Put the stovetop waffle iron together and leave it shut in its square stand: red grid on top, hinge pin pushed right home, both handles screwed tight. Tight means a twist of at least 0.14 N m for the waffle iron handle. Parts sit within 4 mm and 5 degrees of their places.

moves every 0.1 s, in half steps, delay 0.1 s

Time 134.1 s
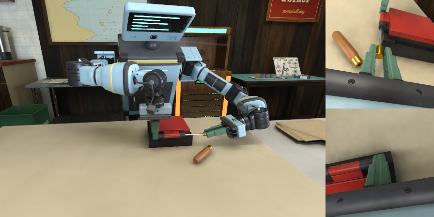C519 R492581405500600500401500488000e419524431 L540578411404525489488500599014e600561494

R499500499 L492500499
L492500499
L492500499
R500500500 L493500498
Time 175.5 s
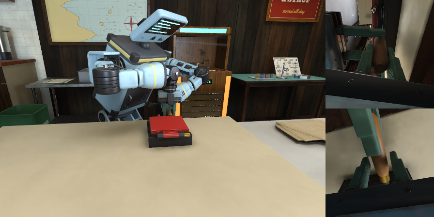C519 R507583469500600500599500510038e447528421 L507580474511500401527596503024e563542553

L499500499503502476500
hold
hold
L499500499500502500507
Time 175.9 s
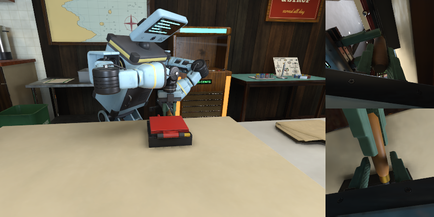C519 R507583469500600500599500510038e447528421 L507580474511500401550586506024e559532546

hold
hold
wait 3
L500500500500500500514
hold
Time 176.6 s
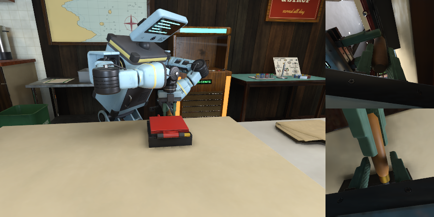C519 R507583469500600500599500510038e447528421 L507580474511500401550586505024e559532546

hold
hold
hold
L500500500498500513500
L500500500496500549500
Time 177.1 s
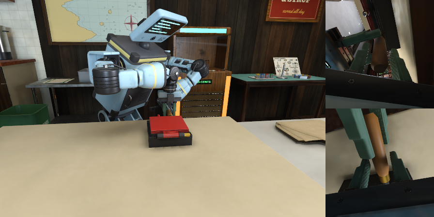C519 R507583469500600500599500510038e447528421 L507580474511500401550586505038e558532546

L500500500492500582500
L501500501490500594500
L501500501490500594500
L500502500490500592500
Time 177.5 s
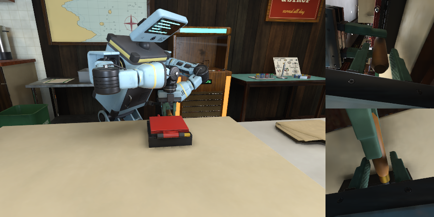C519 R507583469500600500599500510038e447528421 L507580474511500401509600501038e563543554

L500502500490500589500
L500500500490500589500
L500500500490500589500
L500500500490500589500
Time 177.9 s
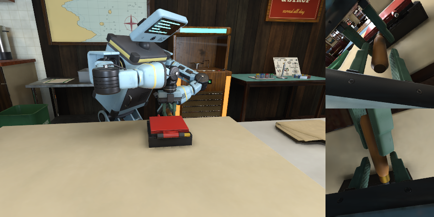C519 R507583469500600500599500510038e447528421 L507580474511501401435576493038e565557565

L500500500489500587500
L499498501489500584500
L499500501491500583500
L500500500491500583500
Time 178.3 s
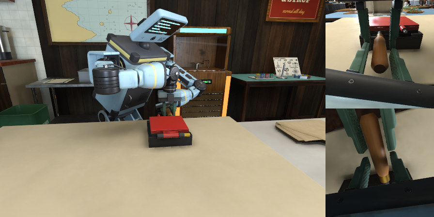C519 R507583469500600500599500510038e447528421 L507580474511501401402518489038e563570574

L500500500491500583500
L500500500491500580500
L500500500491500580500
L500500500492500582500
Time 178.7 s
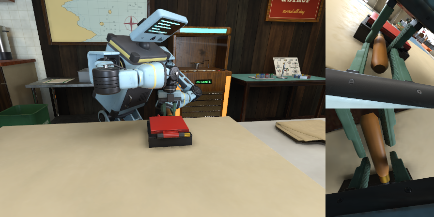C519 R507583469500600500599500510038e447528421 L507580474511500401411455490038e557582582

L501500501491500580500
L501500501492500558500
L500502500497500524500
hold
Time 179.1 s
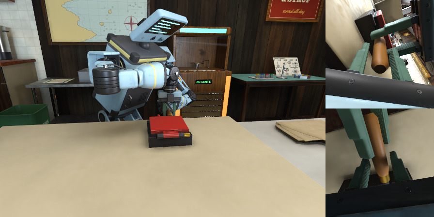C519 R507583469500600500599500510038e447528421 L507580474510500401448415495038e549591589

hold
hold
L499498501500500500497
hold
L500500500500500500497
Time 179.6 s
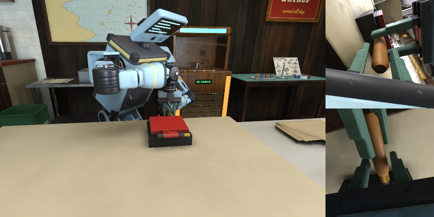C519 R507583469500600500599500510038e447528421 L507580474510500401450414495036e549591589

hold
L500500500500500500497
hold
L500500500500500500497
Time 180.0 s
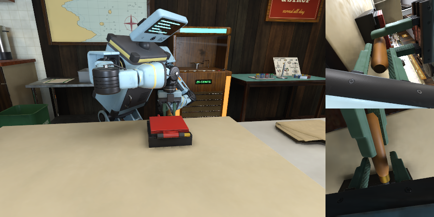C519 R507583469500600500599500510038e447528421 L507580474510500401450413495030e549591589

hold
L500500500500500500497
hold
L500500500500500500497
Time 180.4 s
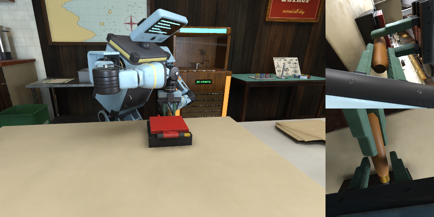C519 R507583469500600500599500510038e447528421 L507580474510500401450413495024e549591589

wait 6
L500500500500500497500
L500500500502500485500
L500500500503500473500
L500500500503500470500
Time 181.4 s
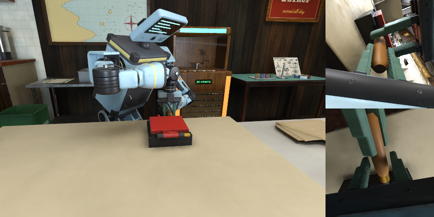C519 R507583469500600500599500510038e447528421 L507580474510500401443418494024e549590588

L500500500503500470500
L500500500503500470500
L500500500503500470500
L500500500503500470500
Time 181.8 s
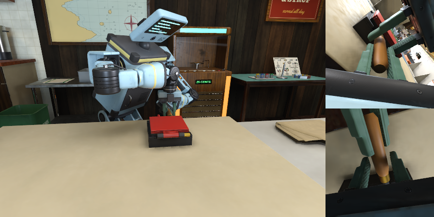C519 R507583469500600500599500510038e447528421 L507580474510500401426433492024e553587586

L500500500503500470500
L500500500503500470500
L500500500503500470500
L500500500502500469500
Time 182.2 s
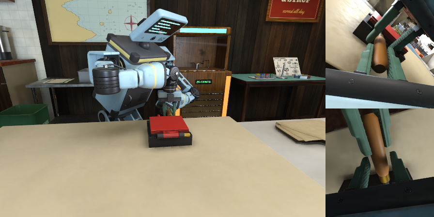C519 R507583469500600500599500510038e447528421 L507580474511501401413452490024e555584584

L500500500503500470500
L500500500503500470500
L500500500503500470500
L500500500503500470500
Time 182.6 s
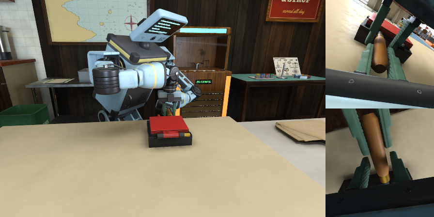C519 R507583469500600500599500510038e447528421 L507580474511500401404473489024e558581582

L500500500503500470500
L500500500503502470500
L500500500503502473500
L500500500502500485500
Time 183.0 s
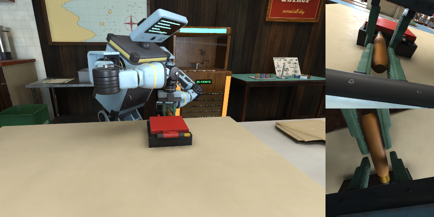C519 R507583469500600500599500510038e447528421 L507580474511500401401496489024e560577579

hold
hold
L500500500499500493500
L499500499504500465500
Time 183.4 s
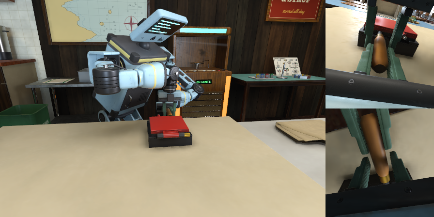C519 R507583469500600500599500510038e447528421 L507580474511501401401501489024e560576578

L499500499507500438500
L500500500507500430500
L500500500507502427500
L500500500509500425500
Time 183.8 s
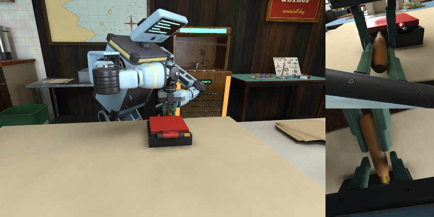C519 R507583469500600500599500510038e447528421 L507580474511500401411545490024e563570574

L500500500509500425500
L500500500507502427500
L500500500507500427500
L500500500509500428500
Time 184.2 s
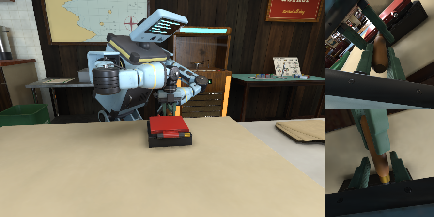C519 R507583469500600500599500510038e447528421 L507580474511500401444583494024e565560567

L500500500509500428500
L499500499507500435500
L499500499506502449500
L500500500504502459500
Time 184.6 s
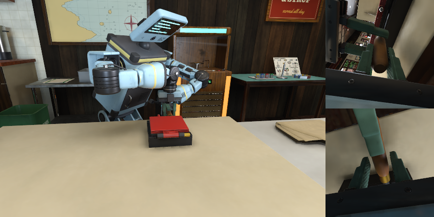C519 R507583469500600500599500510038e447528421 L507580474511500401499600500024e565551560

L500500500502500466500
L500500500503500470500
L500500500503500473500
L500500500503500476500
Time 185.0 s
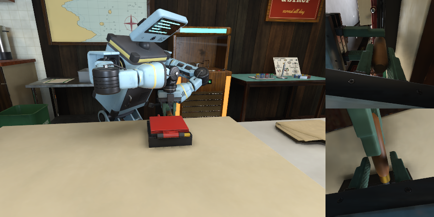C519 R507583469500600500599500510038e447528421 L507580474511500401525597503024e564545556

L500500500501500483500
L500500500502500493500
hold
hold
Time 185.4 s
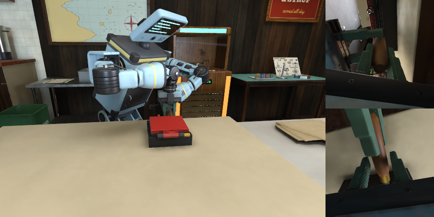C519 R507583469500600500599500510038e447528421 L507580474511500401535594504024e564543554

L500500500500500500514
hold
hold
hold
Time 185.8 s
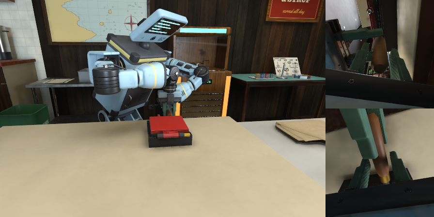C519 R507583469500600500599500510038e447528421 L507580474511500401535594504038e564543554

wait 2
L500500500499500511500
L500500500496500549500
L500500500491500583500
L500500500490500592500
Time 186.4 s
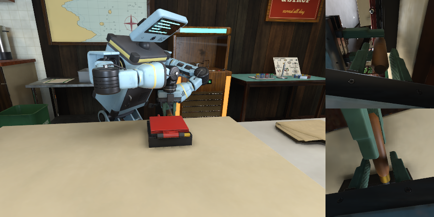C519 R507583469500600500599500510038e447528421 L507580474511500401518598503038e564546557

L500500500490500592500
L500500500490500589500
L501500501490500589500
L501500501490500589500
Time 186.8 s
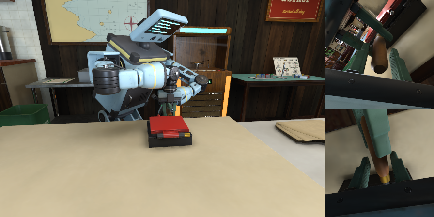C519 R507583469500600500599500510038e447528421 L507580474511501401450587495038e565560567

L500500500491500586500
L499500501491500583500
L500500500491500583500
L500500500491500583500
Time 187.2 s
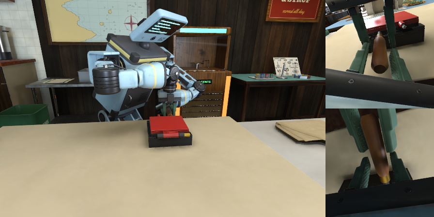C519 R507583469500600500599500510038e447528421 L507580474511501401407537490038e562573576

L500502500491500580500
L499500501491500580500
L499500501491500583500
L500500500491500583500
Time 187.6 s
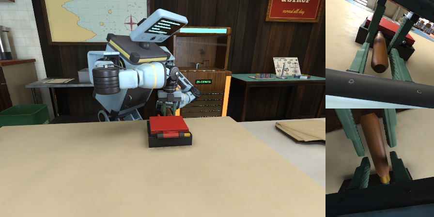C519 R507583469500600500599500510038e447528421 L507580474510501401402482490038e555584584

L500500500492500582500
L500498500492500582500
L500498500491500583500
L500500500492500566500
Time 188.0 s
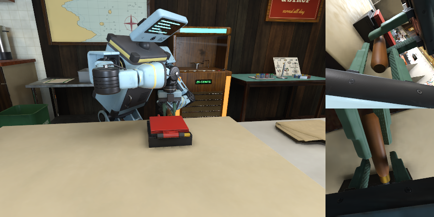C519 R507583469500600500599500510038e447528421 L507580474510501400439421494038e546594591

L499502501497500532500
L500500500
hold
hold
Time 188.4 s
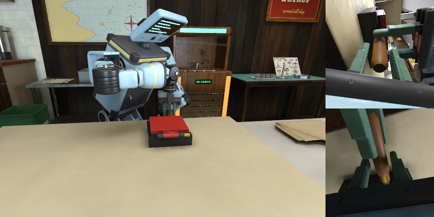C519 R507583469500600500599500510038e447528421 L507580474510500400466406497038e540598594

hold
L500500500500498500497
hold
L500500500500500500497
hold
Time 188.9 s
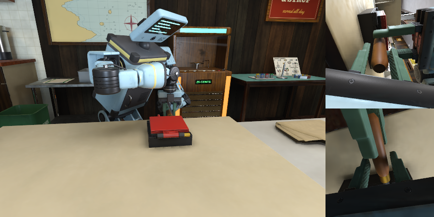C519 R507583469500600500599500510038e447528421 L507580474511500401466406496033e539598594

L500500500500500500497
hold
L499500501500500500497
hold
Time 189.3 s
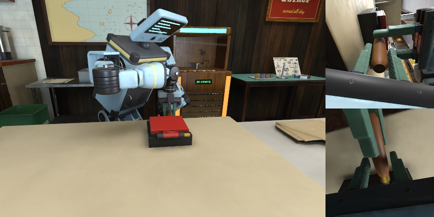C519 R507583469500600500599500510038e447528421 L507580474510500401466406496027e539598594

L500500500500500500497
hold
L500498500500500500497
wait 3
L500498500499500499497
hold
hold
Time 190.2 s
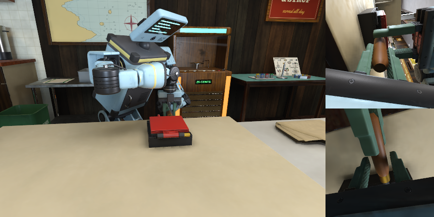C519 R507583469500600500599500510038e447528421 L507580474510500401465406496024e539598594

L500498500501500486500
L500500500504500453500
L501500499507500430500
L501500499507502424500
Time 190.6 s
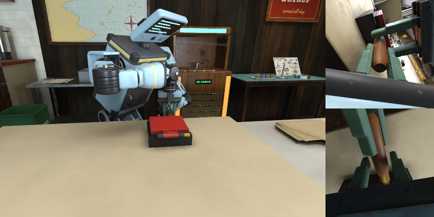C519 R507583469500600500599500510038e447528421 L507580474511500401444417494024e542596592

L500500500507500424500
L500498500507500424500
L500498500509500423500
L500498500509500423500
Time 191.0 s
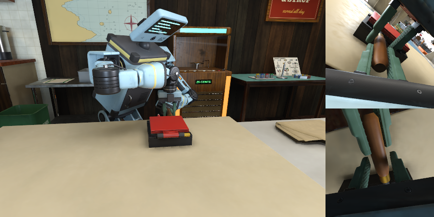C519 R507583469500600500599500510038e447528421 L507580475511500401408463490024e551588587

L500498500507502424500
L500498500507502424500
L500498500507500424500
L500498500507500424500
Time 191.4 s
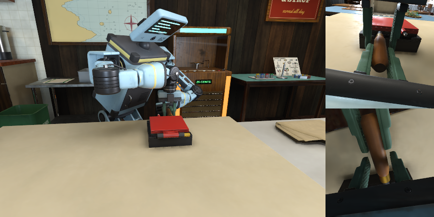C519 R507583469500600500599500510038e447528421 L507580475511501401403521490024e558579581

L501498499509502423500
L501498499509502423500
L500498500507500424500
L500500500507500424500
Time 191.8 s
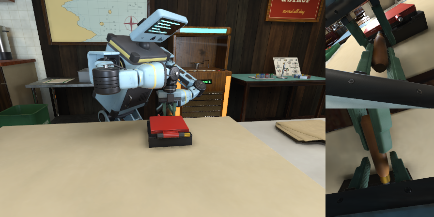C519 R507583469500600500599500510038e447528421 L507580474511501401432573493024e563570574

L500498500508502421500
L499498499509502423500
L499498499507500430500
L500498500506500441500
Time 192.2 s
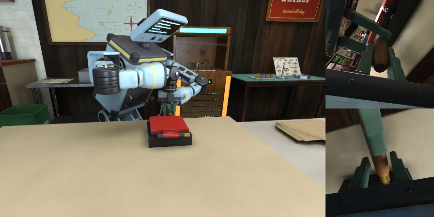C519 R507583469500600500599500510038e447528421 L507580475511501401484599499024e565560567

L500498500504500451500
L500498500504500462500
L500498500503500470500
L500498500503500473500
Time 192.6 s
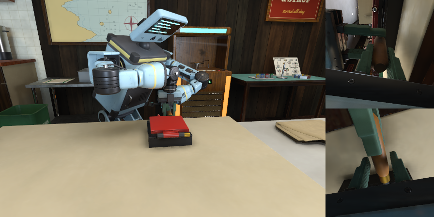C519 R507583469500600500599500510038e447528421 L507580475511500401519598502024e565553562

L500498500502500475500
L500498500503500482500
hold
hold
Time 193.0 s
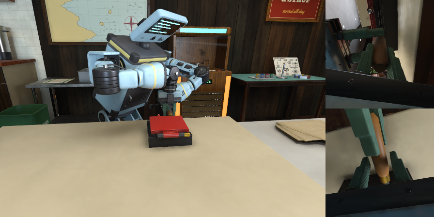C519 R507583469500600500599500510038e447528421 L507580475512500401535594504024e564543555

L500500500500500500514
hold
hold
hold
hold
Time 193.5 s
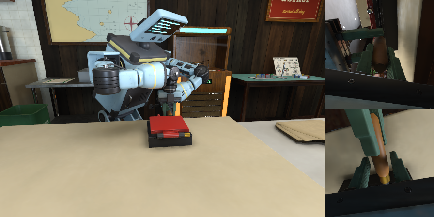C519 R507583469500600500599500510038e447528421 L507580474512500401535594504028e563542554

hold
hold
L500500500499500508500
L500502500494500545500
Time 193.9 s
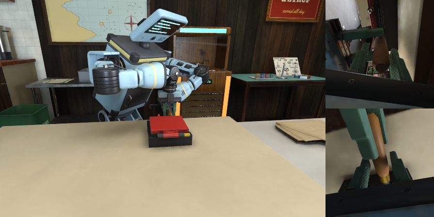C519 R507583469500600500599500510038e447528421 L507580474512500401534594504038e563542554

L499502501492500579500
L501502501492500587500
L500500500490500589500
L499502499490500589500
